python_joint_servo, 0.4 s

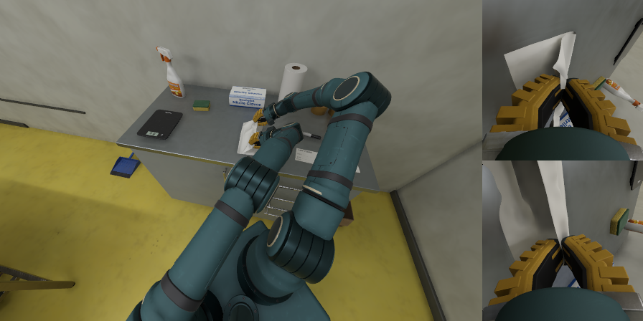R joints 57 41 24 85 27 43 -21, 587 -466 60, 55 50 -66, 44 50 75, 0. L joints -69 89 -13 46 -47 74 35, 471 -363 58, 67 36 -65, 45 50 74, 0. Torso joints 118. Camera 72 -40 606, 50 -32 -80, -54 -84 0
right.servo_j([0.992, 0.708, 0.414, 1.478, 0.468, 0.751, -0.374])
right.gripper.move(0.000)
left.servo_j([-1.203, 1.554, -0.228, 0.807, -0.812, 1.291, 0.606])
left.gripper.move(0.000)
torso.move(0.118)

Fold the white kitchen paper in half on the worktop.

right.gripper.move(0.001)
